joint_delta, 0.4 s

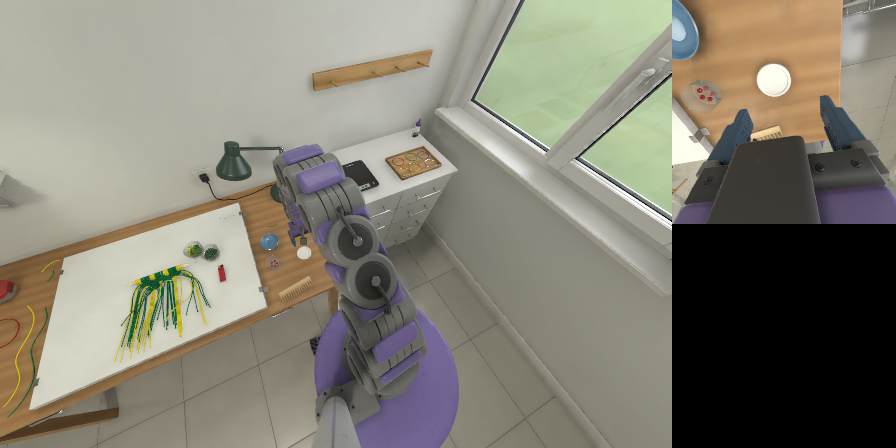R joints -7 20 0 24 -2 8 7, 533 53 134, -1 -1 -100, 0 -100 1, 87. Torso joints 180. Camera 39 114 981, 51 -21 -84, -38 -92 0

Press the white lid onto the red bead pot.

R482525496492513483513500
